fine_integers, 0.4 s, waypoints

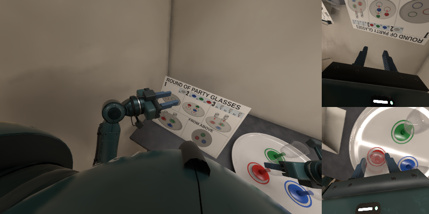R 313 -416 114, 33 6 -94, 17 -99 0, 53. L 401 46 314, 63 -75 -18, 77 64 0, 44. Base. Camera 105 18 602, 64 15 -76, 23 -97 0
31342,-41581,11438,-30571,-2591,-5329,5334,40076,4575,31359,7621,16251,-6320,4361,0,0,0

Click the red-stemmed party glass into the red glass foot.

31311,-41050,11095,-30571,-2610,-5326,4487,40070,4577,31362,7620,16250,-6321,4361,-3,-7,0
